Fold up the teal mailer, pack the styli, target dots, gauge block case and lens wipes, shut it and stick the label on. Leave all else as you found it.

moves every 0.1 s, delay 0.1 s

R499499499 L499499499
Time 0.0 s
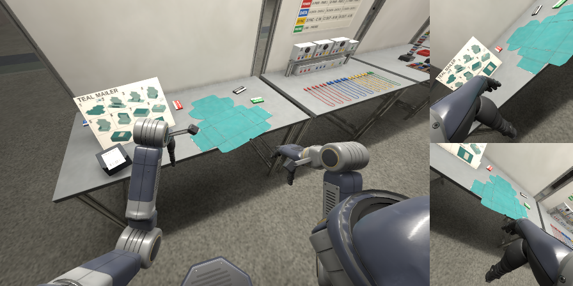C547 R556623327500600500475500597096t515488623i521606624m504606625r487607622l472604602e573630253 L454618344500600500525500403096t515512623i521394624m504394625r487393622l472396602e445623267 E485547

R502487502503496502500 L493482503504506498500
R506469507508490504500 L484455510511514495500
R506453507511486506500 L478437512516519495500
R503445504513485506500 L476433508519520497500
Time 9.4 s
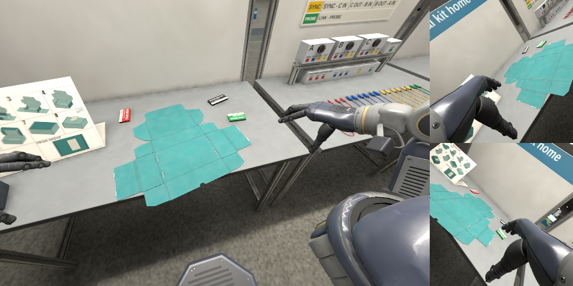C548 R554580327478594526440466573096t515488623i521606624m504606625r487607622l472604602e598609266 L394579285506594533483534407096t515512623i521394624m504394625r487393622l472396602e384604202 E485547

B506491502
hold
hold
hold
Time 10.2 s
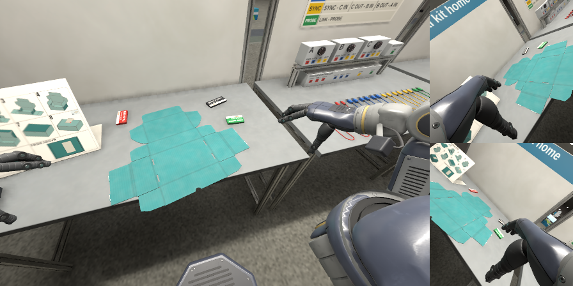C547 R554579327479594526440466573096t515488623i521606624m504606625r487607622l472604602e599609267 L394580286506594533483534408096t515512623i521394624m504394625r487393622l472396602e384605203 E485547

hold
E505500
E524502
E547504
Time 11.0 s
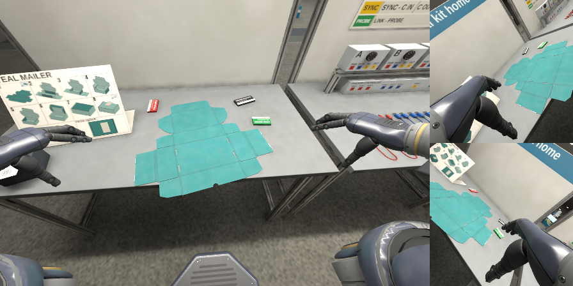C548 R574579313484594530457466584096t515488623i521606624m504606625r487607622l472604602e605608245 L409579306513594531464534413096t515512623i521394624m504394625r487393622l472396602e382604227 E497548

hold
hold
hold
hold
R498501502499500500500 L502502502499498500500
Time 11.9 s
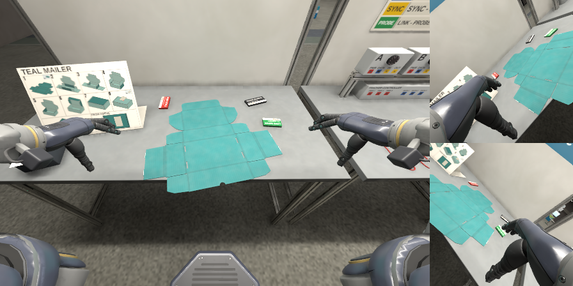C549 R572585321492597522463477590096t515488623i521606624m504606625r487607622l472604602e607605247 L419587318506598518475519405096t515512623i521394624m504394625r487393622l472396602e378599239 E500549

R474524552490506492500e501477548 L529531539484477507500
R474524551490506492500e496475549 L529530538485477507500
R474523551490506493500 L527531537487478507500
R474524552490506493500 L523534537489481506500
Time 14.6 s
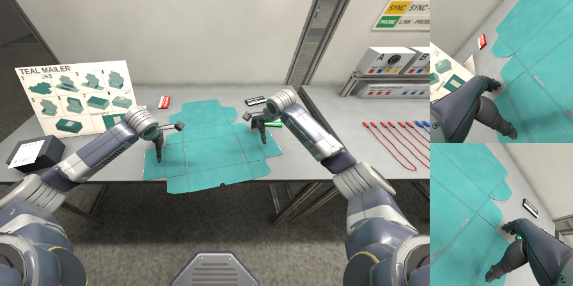C549 R545629372515598489479514597096t515488623i521606624m504606625r487607622l472604602e589594292 L438629349492598484521486403096t515512623i521394624m504394625r487393622l472396602e389591282 E500549

R496504489500501500500 L508503493500501501500
R498501479500503500500 L506501489500507501500
R502501470500506500500 L503501485500512500500e491499489
R504501466499507500500 L502501483499513499500
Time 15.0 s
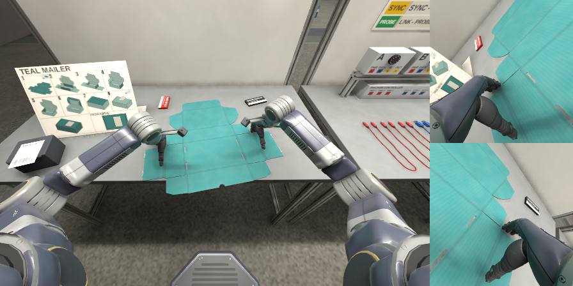C549 R544631366515598489482513598096t515488623i521607624m504608625r487607622l472604602e590597289 L441630346489598486515487402096t515512623i521394624m503392625r487393622l472396602e389593281 E500549

R503501465499507500500e509510483 L502501482499513499500m501502501
R503501465499507500500m500498501e508509483 L502501483499508500500
R504501466499507500500i501498501e506510483 L502501485499503500500m501503501
R504501468499506500500e505510484 L501501490
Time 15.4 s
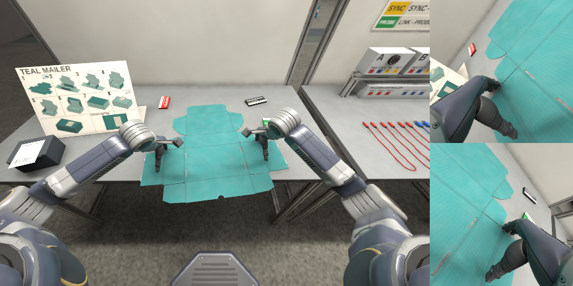C549 R546631352513598489493512599096t515488623i520607624m504607625r487607622l472604602e594602281 L441631340488598487501487401096t515512623i520394624m504392625r487393622l472396602e385593275 E500549

R503501470498505500500e504509486 L500500496i501501501m501504501
R502501475498503500500i501497501e502506489 L498496501
R501501482i500497501m501498500 L496492504
R500501490 L497493503m499500500
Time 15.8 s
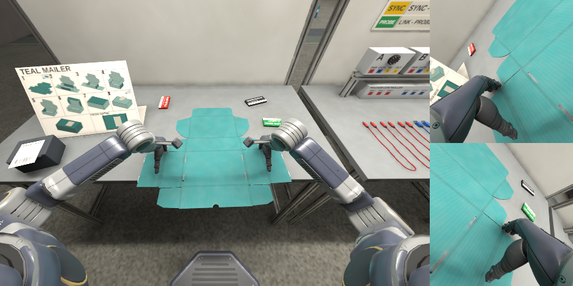C549 R547631340512598488499512599096t515488623i521606624m504607626r487607622l472604602e596607274 L441629339488598487500487401096t515512623i521396625m505395626r487393622l472396602e385593274 E500549

R501500497 Li500498499m499498499
R502496502
R504492504
R503493503m499501500
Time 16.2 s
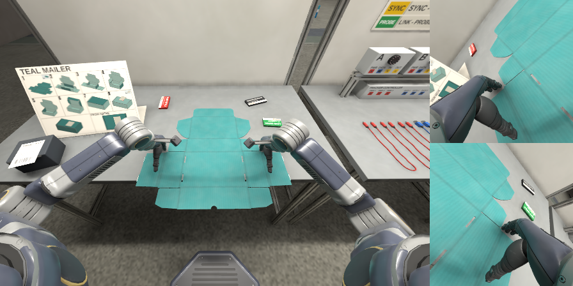C549 R547630340512598487499513599096t515488623i521605625m505605626r487607622l472604602e596607273 L440628340488598486500486401096t515512623i521398625m504394625r487393622l472396602e385592275 E500549

Ri500501500
L500499499
Ri500501500
R500498499500499500500 L499497500500501500500
R499489495500492500500 L496485505501505499500
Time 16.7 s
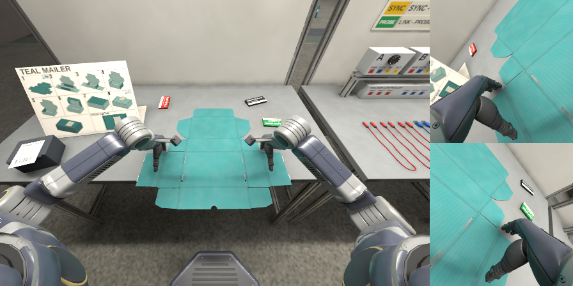C549 R548628340512598486499514599096t515488623i521605625m504606626r487607622l472604602e596606274 L440628340488598486500486401096t515512623i521399626m504394625r487393622l472396602e385592275 E500549

R496480489501484499500 L492474512502510497500
R493484483502475498500 L487482519504519494500
R490493478501469499500e512498485 L483495524506527492500
R489497476501467499500e512499483 L480502527508531491500
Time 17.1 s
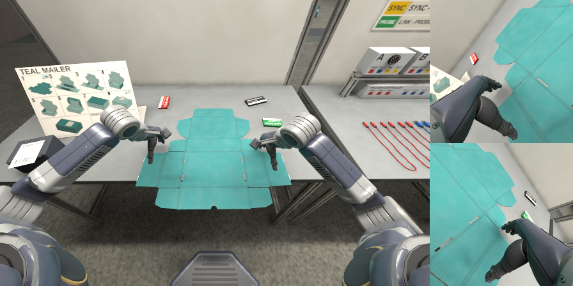C549 R546623336517598491476513596096t515488623i521606624m504606626r487607622l472604602e599604272 L437621345490599491483489402096t515512623i521399626m504394625r487393622l472396602e382590272 E500549

R489498477501466498500e510499484 L480503528508531491500
R490498477501466498500e508499485 L480503528508531491500
R490498477501466499500e507498488 L480503528508531491500
R490498477501468499500e507499490 L480503527508530492500
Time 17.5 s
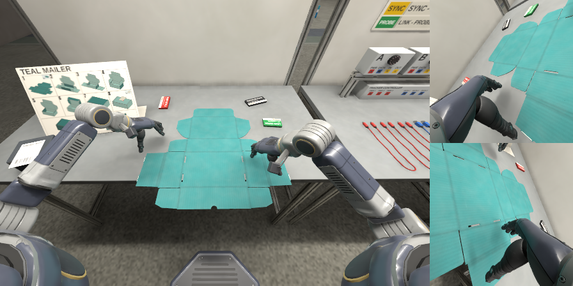C549 R541622327521598503432513573096t515488623i521606624m504606626r487607622l472604602e604603266 L429622358503600503440504420096t515512623i521399626m504394625r487393622l472396602e381592268 E500549

R491498478501469499500e505497493 L482502526508528493500
R492499478501468499500e504497495 L489501517505519495500
R492500476501468499500
R494508469501476499500 L499499499501501500500
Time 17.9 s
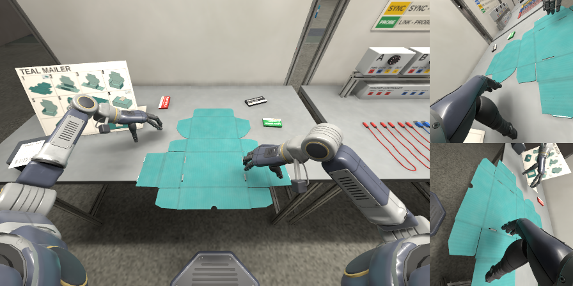C549 R537621318519597515406513532096t515488623i521606624m504606626r487607622l472604602e606602261 L423623369516598509416519450096t515512623i521399626m504394625r487393622l472396602e387591278 E500549

R497519464500487499500 L500499498
R499516474500495500500
R500506489
R500501498
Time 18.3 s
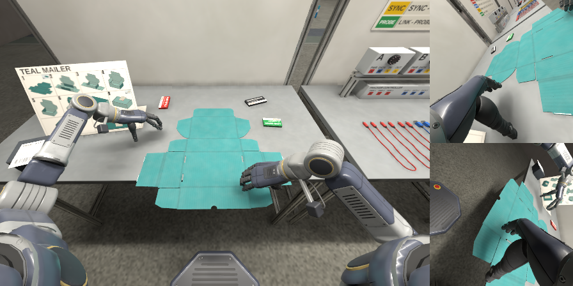C549 R535626306515597520401514508096t515488623i521606624m504606626r487607622l472604602e606607253 L422623369517598510415519451096t515512623i521399626m504394625r487393622l472396602e387591279 E500549

hold
hold
hold
hold
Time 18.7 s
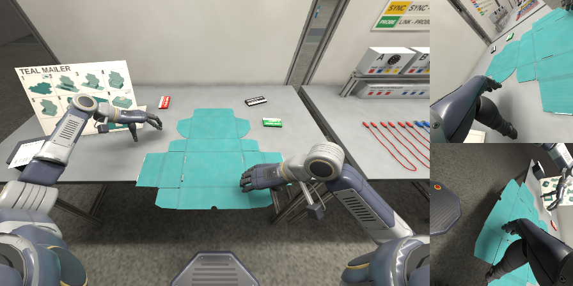C549 R535627305515597520401514509096t515488623i521606624m504606626r487607622l472604602e606607252 L422623369517598510415519451096t515512623i521399626m504394625r487393622l472396602e387591279 E500549

L500499498
hold
hold
L501499499
Lt511493502i500491497m500498500
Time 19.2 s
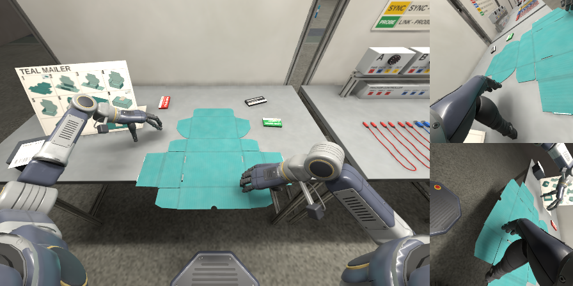C549 R535627305515597520401514509096t515488623i521606624m504606626r487607622l472604602e606607252 L422623369516598510415519450096t515512623i521399626m504394625r487393622l472396602e387591279 E500549

Lt542467499i502479491m500490498r499495498l499499499
L500499499t559437483i504465478m500475494r498486495l496494496
Lt543416463i505471479m500462483r497473485l492487490
Lt499416454i503481484m500468481r496471481l491485487
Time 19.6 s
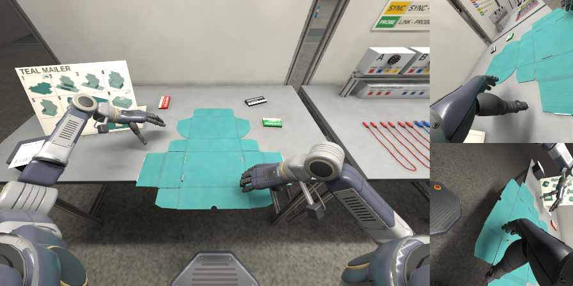C549 R535627305515597520401514509096t515488623i521606624m504606626r487607622l472604602e606607252 L422623369516598510415519450079t571467615i524372612m504374621r486382618l470393601e387591279 E500549

Lt478445468l493488488
Lt478475486i501495495m501492492r498490491
Lt489493497i500500499r499496495l497496495
L501500499i500500499l498497496
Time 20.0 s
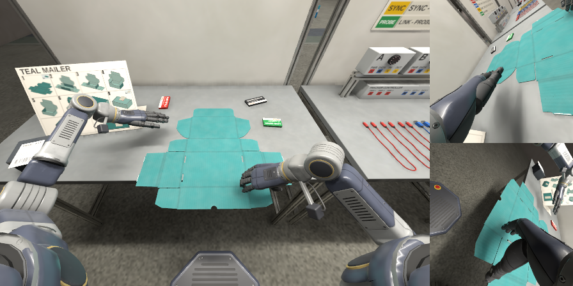C549 R535627305515597520401514509096t515488623i521606624m504606626r487607622l472604602e606607252 L422623369517598510415519450029t558397575i526359600m504348603r482357600l462381590e387591279 E500549

R500502500 L502512502501500499500i500497496l499497496
R500505500 L503526506501500498500
R501507500 L504533507501500498500
R501507500 L504532506502500498500
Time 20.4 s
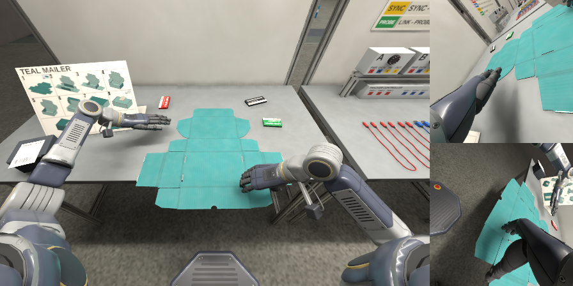C549 R535628306515597520401514509096t515488623i521606624m504606626r487607622l472604602e605607252 L423631371518598510416521451030t555396575i526357597m505347602r482356597l461381590e389594279 E500549

R501507500 L504528502502500497500
R501506500 L504523500502500497500
R501505500 L512514502e506505503
L521504505501501500500
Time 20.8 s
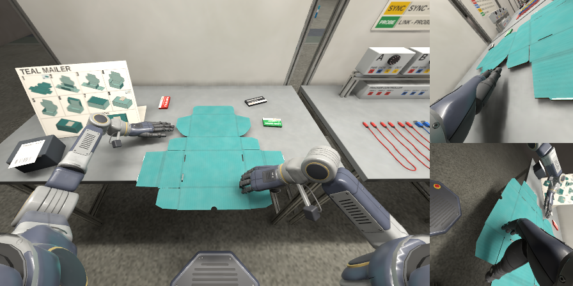C549 R535631306515597520401513508096t515488623i521606624m504606625r487607622l472604602e605609250 L425643373522597513417526451030t555396575i526357597m505347602r482356597l461381590e393600280 E500549

R501502500500500499500 L525499506
R501501500m500501500 L526498505500502500500
L525498505
R500500500 L524497505500501500500
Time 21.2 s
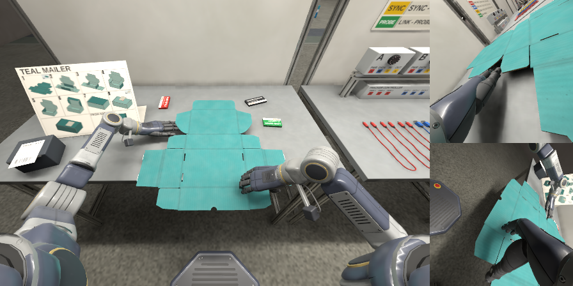C549 R535631306515597520401514508096t515488623i521606624m504607625r487607622l472604602e604609249 L436643375522597512415526453030t555396575i526357597m505347602r482356597l461381590e396600283 E500549

R500495500 L517498503
R499490500 L507499500
R490489503501499501500
R479491508503498503500e497499520 Lm499500500
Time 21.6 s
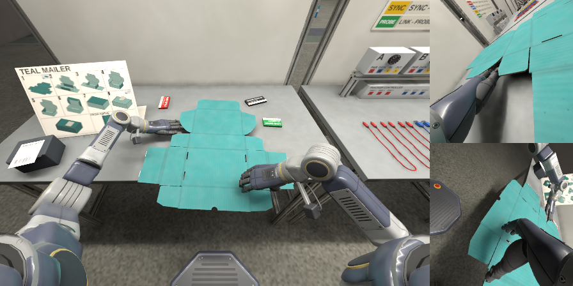C549 R534629306515597520401514508096t515488623i521606624m504607625r487607622l472604602e605608251 L442642377522597512415525454030t555396575i526357597m505347602r482356597l461381590e398600285 E500549

R469495513505497506500e491502523
R461498517506496507500e485505526
R457499519507495508500e482507526
R458499519508495508500 Lm500500499
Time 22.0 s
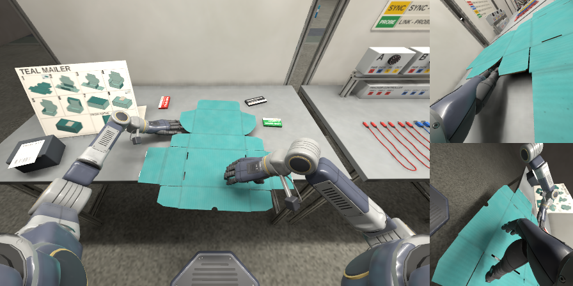C549 R519627313506596527400505504096t515488623i521606624m504607625r487607622l472604602e601609262 L442643377522597512415525454029t555396575i526357597m504347602r482356597l461381590e398601285 E500549

R464500516514497506500
R472502514520499504500
R479503511525500503500 Lm501500500
R484504510528501502500 Lm501501501
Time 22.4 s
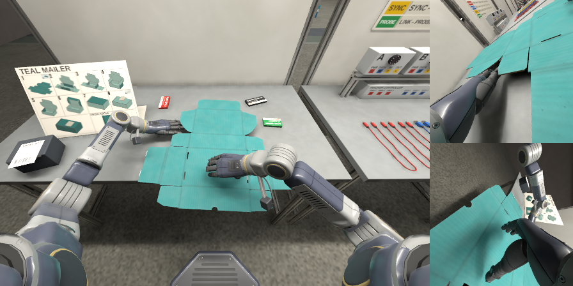C549 R504627322498587548400497500096t515488623i521606624m504607625r487607622l472604602e594613267 L442643376522597512415526454029t555396575i526357597m504347602r482356597l461381590e399600285 E500549

R486504510529501501500
R487505509528501501500
R490507507521500501500
R494509504511500501500
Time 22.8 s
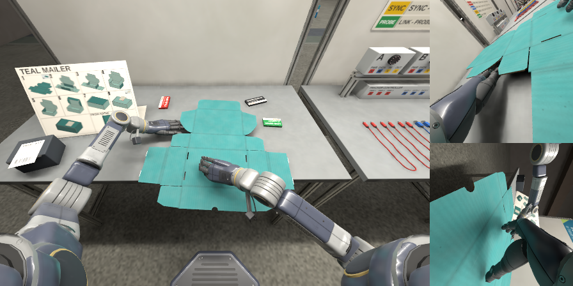C549 R498629328497561579400496500096t515488623i521606624m504607625r487607622l472604602e588622253 L442643377523597512415526454029t555396575i526357597m505348603r482356597l461381590e399600285 E500549

R497511502504500500500
R500513500 Lm499500500
R501511499 Lm499499500
Rt503502501i502501500 Lt501500499
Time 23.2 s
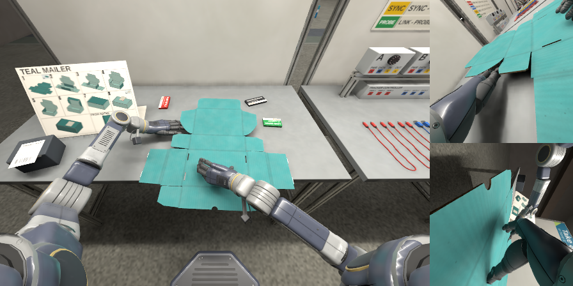C549 R497632329497555584400495500096t511487622i518605624m504607625r487607622l472604602e587624249 L442643377522597512415525454029t555396575i526357597m504349603r482356597l461381590e399600285 E500549

Rt505502501 Lm500498498
Rt506502501 Li501499499m500499499
Rt507502501i504501500 Lt500499499
Rt508503501i505501500
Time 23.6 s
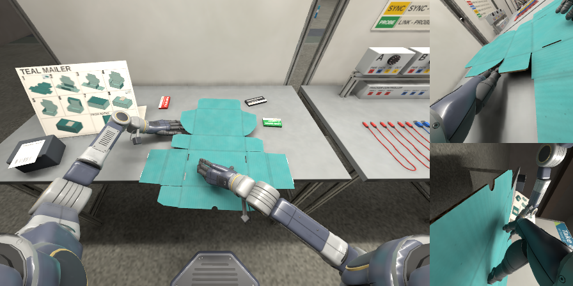C549 R497633329497555584400495500096t511487622i518606624m504607625r487607622l472604602e587624248 L442643377522597512415525454030t555396575i526357598m504346602r482356597l461381590e399600285 E500549

Rt509503502 Lt500499499i501499498
Rt510503502i506500500 Lt501500499
Ri506500500
Rt510503501
